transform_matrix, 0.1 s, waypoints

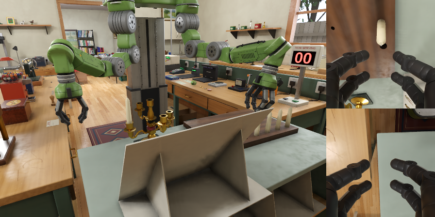R 372 -508 1030, 0 0 -100, 0 100 0, 29, tips 18 -23 147, 18 22 147, -18 22 147, -18 -22 147. L 630 201 1031, -5 -25 -97, 98 -17 0, 34, tips 18 25 147, 18 -25 147, -18 -25 146, -18 25 146. Base. Camera 1176 -513 1321, -85 42 -33, 45 89 -2
right matrix: -1.000 0.000 -0.002 0.372 0.000 1.000 -0.001 -0.508 0.002 -0.001 -1.000 1.030; gripper: 0.029; thumb: 0.018 -0.023 0.147; index: 0.018 0.022 0.147; middle: -0.018 0.022 0.147; ring: -0.018 -0.022 0.147
left matrix: 0.167 0.985 -0.048 0.630 0.953 -0.174 -0.247 0.201 -0.252 -0.004 -0.968 1.031; gripper: 0.034; thumb: 0.018 0.025 0.147; index: 0.018 -0.025 0.147; middle: -0.018 -0.025 0.146; ring: -0.018 0.025 0.146
base: 0.000 0.000 0.000

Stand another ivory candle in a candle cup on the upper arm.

right matrix: -1.000 0.000 -0.001 0.372 0.000 1.000 -0.001 -0.508 0.001 -0.001 -1.000 1.030; gripper: 0.030; thumb: 0.018 -0.023 0.146; index: 0.018 0.023 0.147; middle: -0.018 0.023 0.147; ring: -0.018 -0.023 0.147
left matrix: 0.167 0.985 -0.039 0.632 0.955 -0.172 -0.241 0.208 -0.244 0.003 -0.970 1.028
